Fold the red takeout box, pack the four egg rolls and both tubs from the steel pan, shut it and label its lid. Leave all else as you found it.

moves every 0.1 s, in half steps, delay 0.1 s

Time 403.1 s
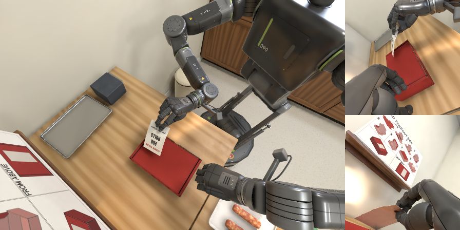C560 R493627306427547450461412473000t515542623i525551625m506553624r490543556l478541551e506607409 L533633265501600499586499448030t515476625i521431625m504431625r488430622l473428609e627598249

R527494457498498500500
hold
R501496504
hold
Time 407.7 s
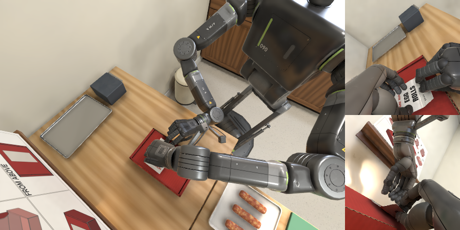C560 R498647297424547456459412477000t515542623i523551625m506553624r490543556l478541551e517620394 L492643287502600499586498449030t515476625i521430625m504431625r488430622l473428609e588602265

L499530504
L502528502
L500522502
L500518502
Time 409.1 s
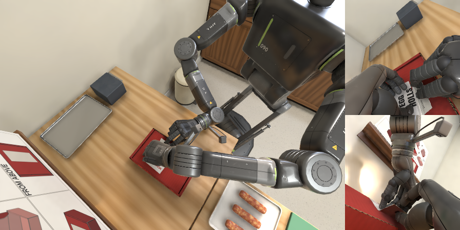C560 R498648297424548456459412476000t515541624i524549625m506553624r490543556l478541551e517620393 L490650288501600499586498449031t516477624i521430625m504431625r488430622l473428609e586606267

Lm500498501
hold
Rt503517493i497491496m500492496 Lt496497500
Rt501508497i499496498m500496498
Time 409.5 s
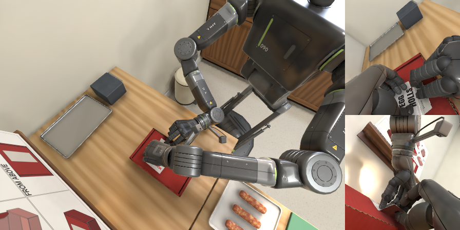C560 R498648297424548456459412476000t515541624i524549625m506553624r490543556l478541551e517620393 L490650288501600499586498449030t516477625i521430625m504431625r488430622l473428609e586606267

Rt500499500i500501500m499500500 Lt496496499
Rt500499500m499501500
Rt500499500i500502500m500502500
R498496502t500499500i500503500m500503500 Lt496496499
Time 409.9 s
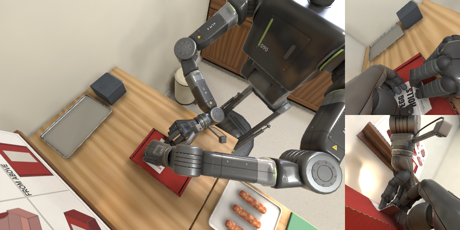C560 R498647297424547456459412476000t515538624i524550625m506554625r490543556l478541551e517620393 L490650288501600499586498450030t516477625i521430625m504431625r488430622l473428609e586606267

Rt499497499i500504500m500504500 Lm500497500
Rm500502500 Lm500497501
Lt496496499
Rm500499500 Li500499500
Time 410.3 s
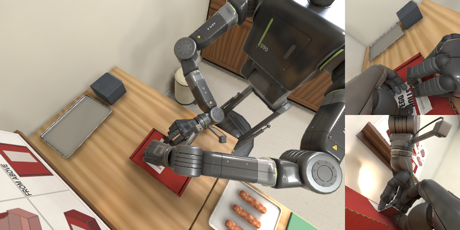C560 R498647297424547456459412476006t516535624i523554625m506558625r490543556l478541551e517620393 L490650288501600499586498450030t515476624i521430625m504431625r488430622l473428609e586606267

Lt499495499i500501500m500499500
R503498506 Lt501493499i500503500m500501500
R506496511
R509494515t499502500 Lt501492499
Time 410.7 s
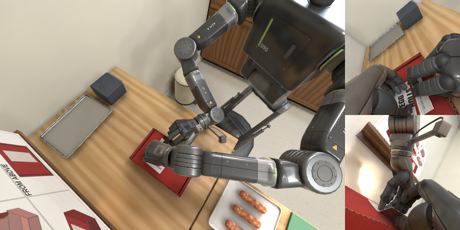C560 R498647297424547456459412476007t515533624i524554625m506557625r490543556l478541551e517620394 L490650288501600499586499449029t514475624i521431625m504431625r488430622l473428609e586606267

R511490516t498504499 Lt501494499
R513490518t497506499 Lt500496500i500501500
R513492518t497506498 Lt499501500
R513492518t497507498 Lt499503501
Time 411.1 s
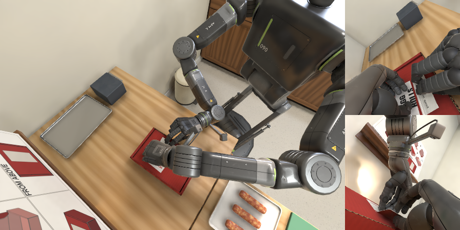C560 R499646300424547456459412476009t516532625i524554625m506557625r490543556l478541551e516620395 L490650289501600499586499449021t517469623i521434625m504433624r488430622l473428609e586606267

R513492518 Lt498504501i500498501
R513492518t498507498 Lt498504501m500498501
R512494520t498508498e493494507 Lt497504501
R511492516t498508497 Lt497504501
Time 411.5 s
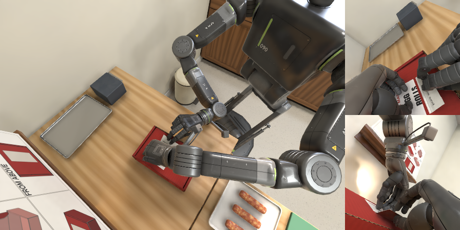C560 R501646302424547456459412476008t516533625i524554625m506557625r490543556l478541551e515620397 L490650289501600500586499449021t518470623i521434625m504433624r488430622l473428609e586606267

Rt497508497
R505494505
Rt497508497 Lt497504501
Li500497501
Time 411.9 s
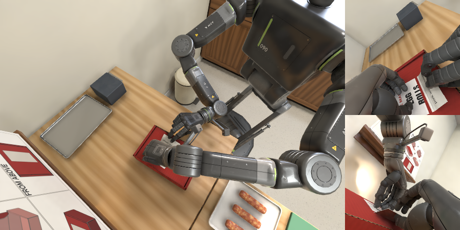C560 R502646304424547456459412476006t516535624i524554625m506557625r490543556l478541551e515620398 L490650289501600499586499449023t518471624i521434625m504432625r488430622l473428609e586606267

R505494505
R505494507 Li500497500
R505494507
R505496507t498505498
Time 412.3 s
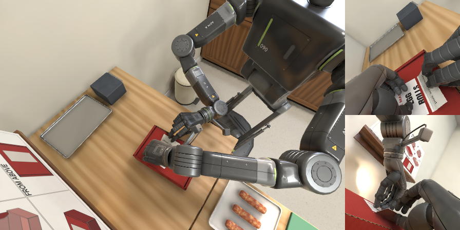C560 R502646304424547456459412476004t515536624i524554625m506557625r490543556l478541551e514620398 L490650289501600499586499449023t518471624i521434625m504432625r488430622l473428609e586606267

R507496507
R507496507t499501500i500501500r500500501l500500501
Rt501496502i500504500m500501500r500498504l500500503
Rt502495502r500499504l500499503
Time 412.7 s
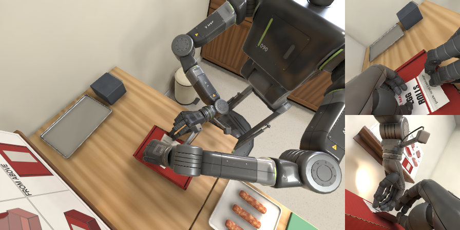C560 R504645305424547456459412477000t513541622i524554625m506557625r490543556l478541551e514620398 L490650289501600499586499449024t518471624i521432625m504432625r488430622l473428609e586606267

Rm500502500r500498507l501498505
Rt501498501m500501501l500499503
Rr500499505l500500503
Rt500499500r500500502l500500502
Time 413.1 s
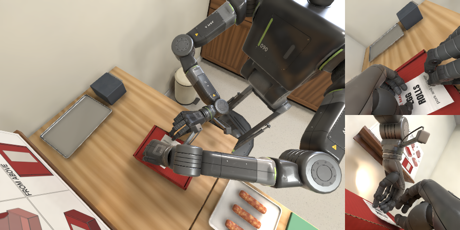C560 R504645305424547456459412477008t515536624i524558625m506559625r490540563l478540556e514620398 L490650289501600499586499449024t518471624i521432625m504432625r488430622l473428609e586606267

Rr500500502
R500498498l501500501
Rl501500501
hold
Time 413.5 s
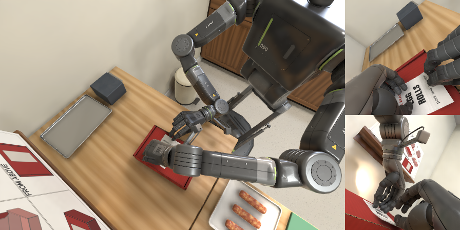C560 R503645305424547456459412477009t515535624i524558625m506559626r490540566l479540558e514620398 L490650289501600499586499449024t518471624i521432625m504432625r488430622l473428609e586606267

hold
R506488511l500499501 L504502497
R506476521 L504490497
R489462532 L500482490500496500500
R468454540e469464544 L496478487500490502500
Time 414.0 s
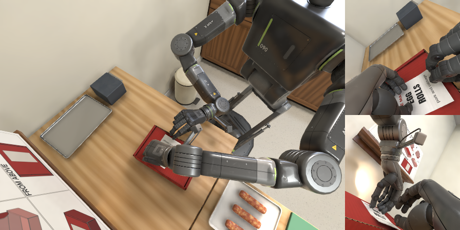C560 R504643307424548456459412476009t515535624i524558625m506559626r490540566l479539559e513619400 L490650288502600499586498449027t516474624i521431625m504431625r488430622l473428609e586606267

R449450547e467456554 L496490487500488500500t500501500
R438450549e467456565 L494504489500490500500
R423454550e470456570 L495514495
R414456552e474456575 L500516498
